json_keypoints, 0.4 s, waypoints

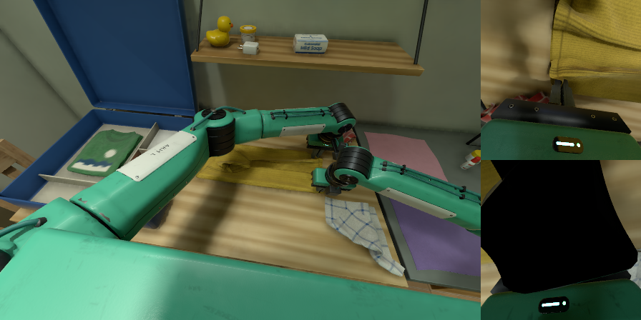R 473 -219 17, 25 0 -97, 0 -100 0, 2. L 623 -217 17, 14 0 -99, 0 100 0, 3. Base. Head 9 52. Camera 128 9 562, 61 10 -78, 15 -99 0
{"right": {"points": [443.0, -218.8, 133.5, 472.9, -208.0, 17.3, 472.8, -229.7, 17.3]}, "left": {"points": [605.4, -216.1, 135.7, 622.7, -205.1, 16.9, 622.7, -228.1, 17.0]}, "base": [0.0, 0.0, 0.000], "head": [0.152, 0.899]}

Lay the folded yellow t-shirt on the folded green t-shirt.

{"right": {"points": [396.6, -141.6, 225.3, 460.4, -131.9, 123.7, 460.4, -151.9, 123.7]}, "left": {"points": [554.3, -140.7, 233.9, 608.9, -131.4, 127.0, 609.0, -151.4, 127.1]}, "base": [0.1, 0.0, 0.000], "head": [0.149, 0.899]}
